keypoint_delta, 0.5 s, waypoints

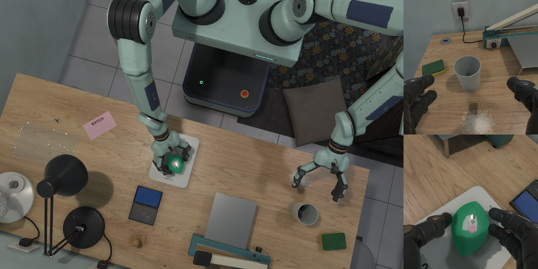R -99 1229 40, 23 81 -54, -84 -12 -53, 61, tips 0 -43 177, 15 40 178, -15 41 178. L 424 1114 -56, -18 62 -76, -96 4 26, 125, tips 0 74 177, 15 -73 178, -15 -73 178. Camera 1292, 1 99 13, 100 -1 0

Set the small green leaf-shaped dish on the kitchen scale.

R488517502491500493495500504t500501500i500500500m500499500 L501533475509513508503522522t500500500i500500500m500500500
